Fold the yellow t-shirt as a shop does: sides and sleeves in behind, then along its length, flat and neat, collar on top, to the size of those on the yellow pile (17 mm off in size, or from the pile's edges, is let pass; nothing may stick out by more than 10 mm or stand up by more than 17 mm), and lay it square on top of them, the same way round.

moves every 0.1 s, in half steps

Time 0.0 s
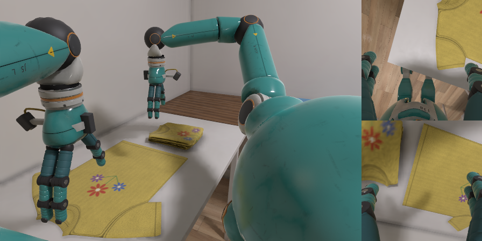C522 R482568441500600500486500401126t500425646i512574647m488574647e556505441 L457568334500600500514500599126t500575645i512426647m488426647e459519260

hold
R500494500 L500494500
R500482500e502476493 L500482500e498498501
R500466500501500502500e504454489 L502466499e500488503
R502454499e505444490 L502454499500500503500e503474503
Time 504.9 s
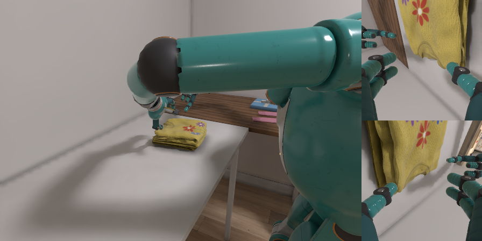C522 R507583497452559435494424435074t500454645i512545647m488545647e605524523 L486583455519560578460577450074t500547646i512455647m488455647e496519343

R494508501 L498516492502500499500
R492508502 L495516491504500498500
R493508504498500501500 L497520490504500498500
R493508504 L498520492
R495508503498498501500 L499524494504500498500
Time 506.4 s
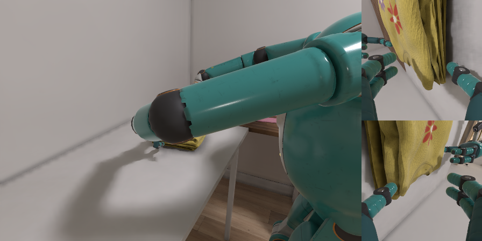C522 R503590496451554431497420440074t500454645i512545647m488545647e599532519 L487600453522552582463583458074t500547646i512455647m488455647e500540341

R495508496498500501500 L510506515
R495506496498500501500 L509504518
R498506496498500501500 L506502515
L505500509
Lt500499499
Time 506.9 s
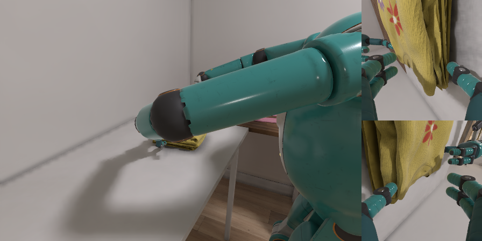C522 R502591495451552430498419441074t500454645i512545647m488545647e598534518 L488600456522552582463583458074t500547646i512455647m488455647e500540344

R499500498
hold
L501500502t500499500
hold
hold
L501500502
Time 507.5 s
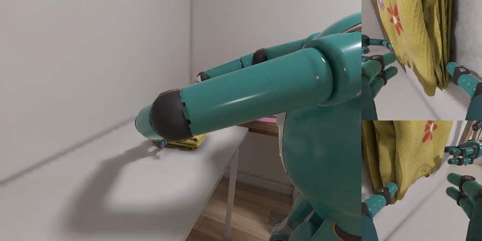C522 R502591495451552430498419441074t500454645i512545647m488545647e598534518 L489600456522552582463583458074t500546645i512455647m488455647e500540344

hold
hold
hold
R500506500
R499510498 Lt500499501
R498514496
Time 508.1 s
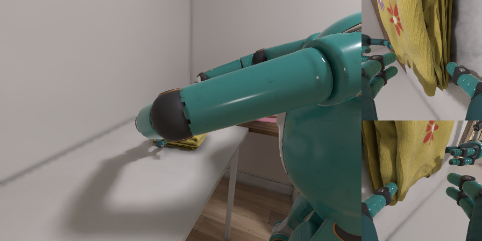C522 R502592495451552430498419441074t500454645i512545647m488545647e598535517 L489600457522552582463583458074t500546645i512455647m488455647e500540344

R497512495
R496510493
R496508488
R495506487
R494504485
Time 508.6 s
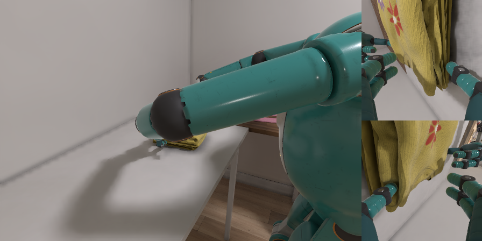C522 R501595493451552430498419441074t500454645i512545647m488545647e597536517 L489600456522552582463583458073t500546646i512455647m488455647e500540344

R492502484 Lt500500499
R493504483
R495504482
R496502484
R499502489
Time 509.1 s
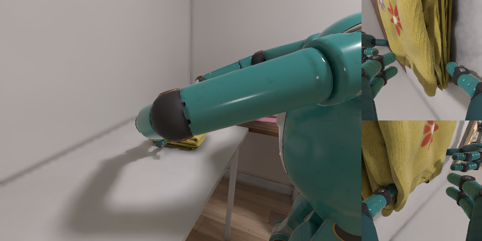C522 R499595488451552430498419441073t500455645i512545647m488545647e596536516 L489600457522552582463583458074t500546645i512455647m488455647e500540344

hold
hold
hold
Rt500498501
hold
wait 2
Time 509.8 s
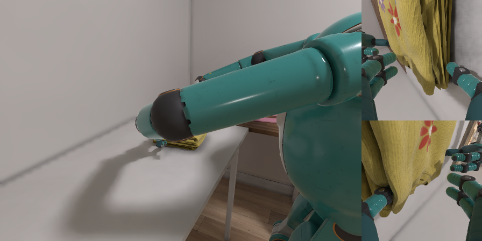C522 R500596488451553430498420441073t500455646i512545647m488545647e596536516 L489600457522552582463583458074t500546645i512455647m488455647e500541344

Rt500498500
hold
Lt500500501
hold
Rt500498500
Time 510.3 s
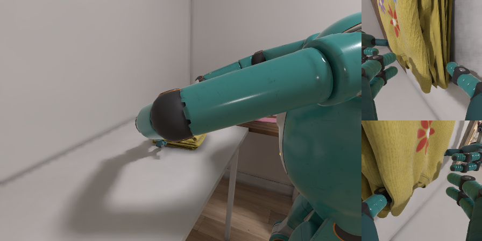C522 R500596488451553431498420441074t500454646i512545647m488545647e596536516 L489600457522552582463583458074t500546645i512455647m488455647e500540344

hold
hold
Rt500498499
hold
hold
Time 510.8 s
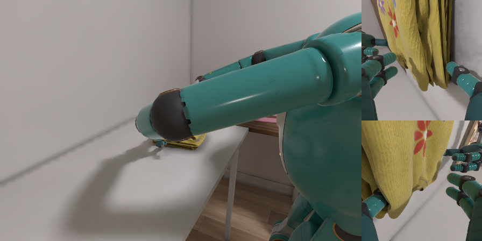C522 R500596488451553431498420441074t500454645i512545647m488545647e596536516 L489600456522552582463583458074t500546646i512455647m488455647e500540344

Rt500498500 Lt500500499
hold
hold
Rt500498501
Lt500499500
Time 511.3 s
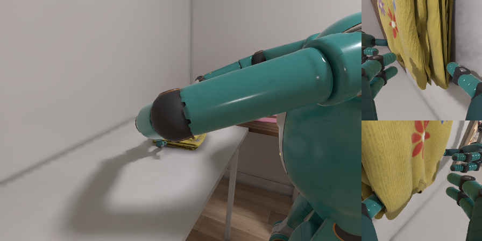C522 R500595488451553431498420441075t500453645i512545647m488545647e596536516 L489600456522552582463583458074t500547645i512455647m488455647e500540344

Rt500499501
hold
hold
hold
Lt500498501
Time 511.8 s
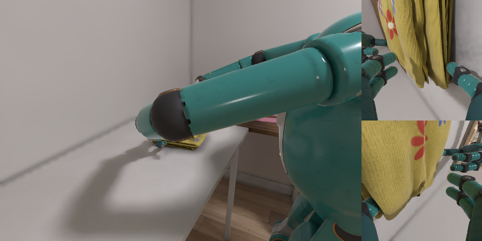C522 R500595488451553431498420440074t500454646i512545647m488545647e596536516 L489600456522552582463583458074t500547645i512455647m488455647e500540344

hold
hold
hold
hold
hold
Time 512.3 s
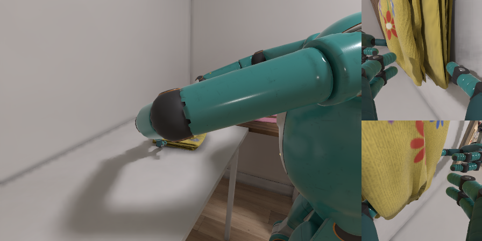C522 R500595488451553431498420440074t500454646i512545647m488545647e596536516 L489600456522552582463583458074t500546646i512455647m488455647e500540344

hold
Rt500499500
hold
Lt500498500
hold
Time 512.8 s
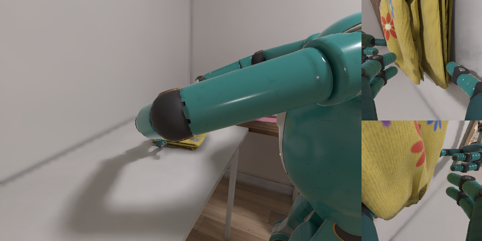C522 R500595488451553431498420440074t500454646i512545647m488545647e596536516 L489600456522552582463583458074t500546646i512455647m488455647e500540344

hold
hold
Lt500498499
hold
hold
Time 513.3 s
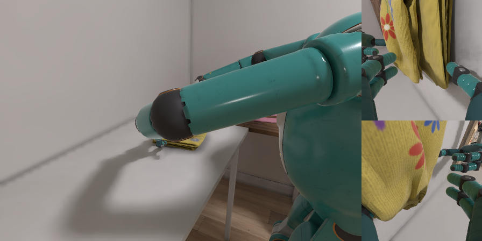C522 R500595488451553431498420440074t500454646i512545647m488545647e596536516 L489600456522552582463583458074t500546645i512455647m488455647e500540344

hold
hold
hold
R499498498 L495498491t500498501
R500494500 L491496482
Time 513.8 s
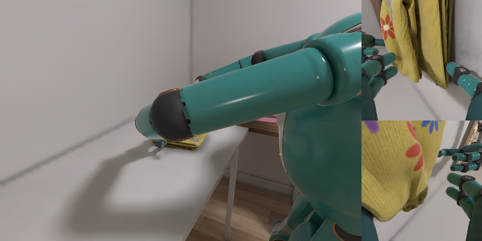C522 R500595488451553431498420441074t500454646i512545647m488545647e596536516 L489600456522552582463583458073t500546645i512455647m488455647e500540344

R501492502 L489496479t500499501
R501490502 L492496480t500501500
L494498488
Rt500501500
L500502500t500501500
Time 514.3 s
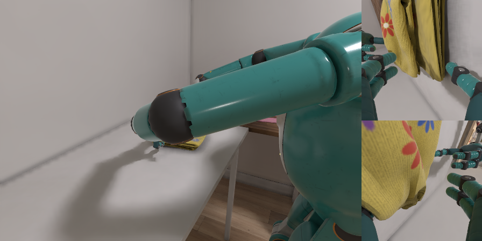C522 R500594488451552430498419441075t500453646i512545647m488545647e597535517 L487599452522552582463583458073t500546646i512455647m488455647e500540340

hold
hold
hold
L499502498
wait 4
L505492497
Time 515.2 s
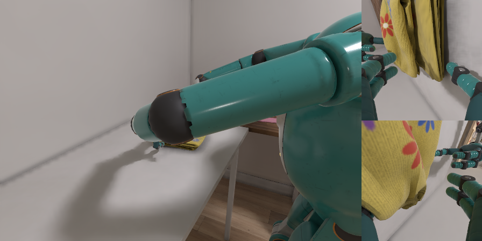C522 R500594488451552430498419441075t500453646i512545647m488545647e597535517 L487599452522552582463583458074t500546646i512455647m488455647e500540340

L511484494
L514478493
L519476493
L521478493
L525484492
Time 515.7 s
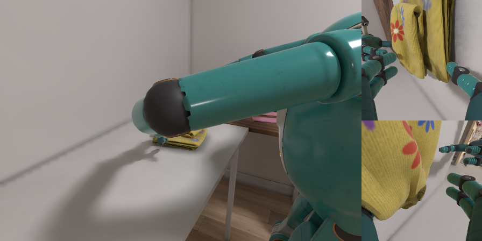C522 R500594488451552430498419441075t500453646i512545647m488545647e597535517 L491594450522552582463583458074t500546646i512455647m488455647e499534336

L529488491
L537492494
L544494497
L546496501
L544496506
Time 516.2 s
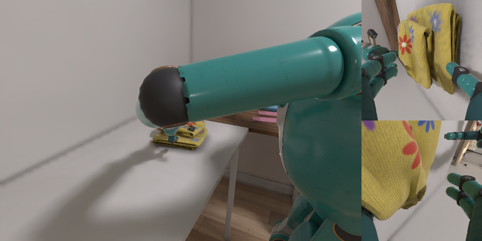C522 R500594488451552430498419441075t500453646i512545647m488545647e597535517 L502592449522552583463583458074t500546646i512455647m488455647e498529334

L539498509
L534498514
L529502517
L524504519499500498500
L519506519498500496500
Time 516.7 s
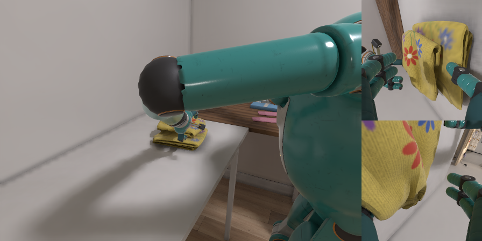C522 R500594488451552430498419441075t500453646i512545647m488545647e597535517 L510592453523552582464583457074t500546646i512455647m488455647e497526338

L516506519498500496500
L513506516498500496500
L507504510
hold
hold
hold
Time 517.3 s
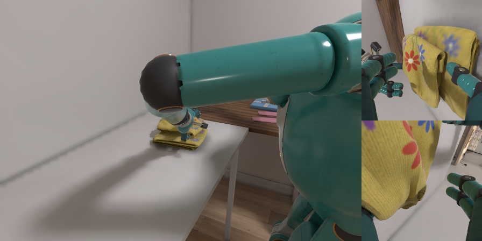C522 R500594488451552430498419441075t500453646i512545647m488545647e597535517 L513593456524553582465583457074t500546646i512455647m488455647e497526343

L500500504t500499500i500501500m500501500
L503500510499500498500t500498500i500502500m500502500
L507502514498500496500t500496500i500503500m500503500
L508502516498500496500t500497500i500503500m500503500
L507504517498500496500t500496500i500504500m500504500
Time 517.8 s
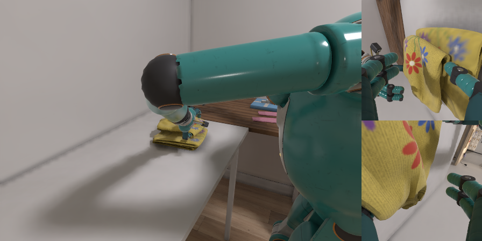C522 R500594488451552430498419441075t500453646i512545647m488545647e597535517 L514593459525553581467583456068t500543646i512458647m488458647e497526346

L505506518498500496500t500490499i500509500m500509500
L507506519500500496500t500499500i500501500m500501500
L507506519t500492499i500507499m500507499
L507506517498500496500t500499500i500502500m500502500
L508504516t500493499i500505499m500505499
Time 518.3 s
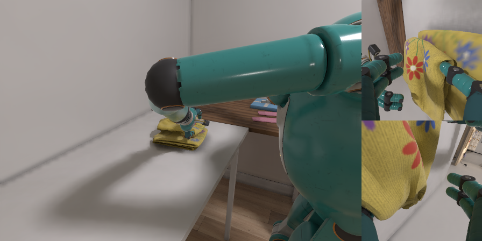C522 R500594488451552430498419441075t500453646i512545647m488545647e597535517 L516595464527553580470584455054t500536645i512465646m488465646e498528351

L505504513499500498500t500499500i500503500m500503500
L506504511t500494500i500504500m500504500
L504502507t500501501i500500501m500500501
Li500500501m500500501
hold
Lt500501500
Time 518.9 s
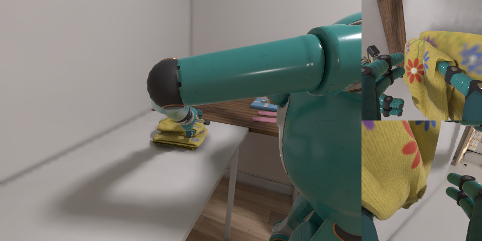C522 R500594488451552430498419441075t500453646i512545647m488545647e597535517 L517595466527553580470584455050t500534646i512467647m488467647e498529353

hold
hold
L500502500496500500500t500499500i500501500m500501500
L500504500492500502500t500494499i500505499m500505499
L501506502493498504500t500497500i500504500m500504500
L502508499491498505500t500495499i500504499m500504499
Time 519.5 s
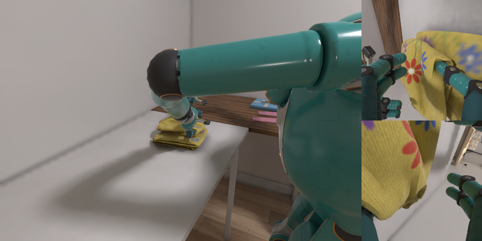C522 R500594488451552430498419441075t500453646i512545647m488545647e597535517 L517597466526557578469581451043t500530645i512470647m488470647e498525356

L500508500490500503500t500489497i500509498m500509498
L497508499492500502500t500493500i500507500m500507500
L496510497t500500501i500501500m500501500
L495510496498500501500t500496500i500504500m500504500
L497510495498500501500t500496501i500505501m500505501
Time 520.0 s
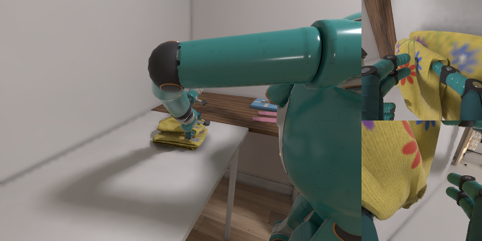C522 R500594488451552430498419441075t500453646i512545647m488545647e597535517 L516599465525561575468578447030t500523645i512477646m488477646e498521359

L496510493t500496501i500504501m500504501
L497508495t500497501i500504501m500504501
L497508495t500496500i500505500m500505500
L498504496t500496501i500506500m500506500
Lt500496501i500506500m500506500
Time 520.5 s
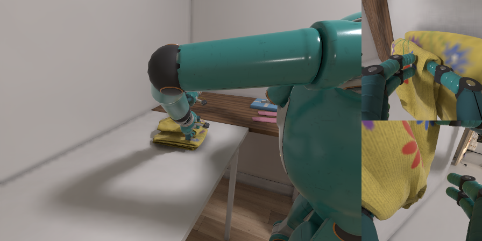C522 R500594488451552430498419441075t500453646i512545647m488545647e597535517 L515601464524562575468578446016t500516645i512483647m488483647e498523358

Lt500496501i500506500m500506500
Lt500495500i500506500m500506500
Lt500494500i500506500m500506500
Lt500494500i500506500m500506500
Lt500494499i500506499m500506499
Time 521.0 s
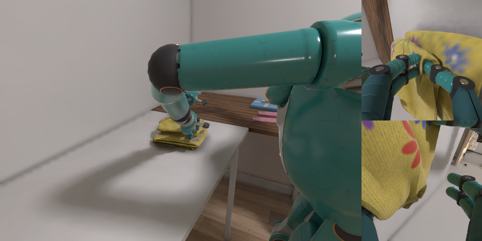C522 R500594488451552430498419441075t500453646i512545647m488545647e597535517 L515601464524562575468578446002t500510646i512491647m488490647e498523358

Lt500493499i500507499m500507499
Lt500497499i500507499m500508499
Li500507499m500503499
Lt500492496i500506497m500508496
Lt500482492i500512494m500514493
Lt500474486i500518490m500521490
Lt500473485i500520489m500522489
hold
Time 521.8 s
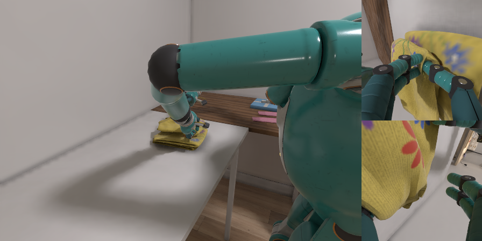C522 R500594488451552430498419441075t500453646i512545647m488545647e597535517 L515601464524562575468578446000t500509647i512494647m488492648e498523358

hold
hold
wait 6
L498494496
L496490493
L495488487
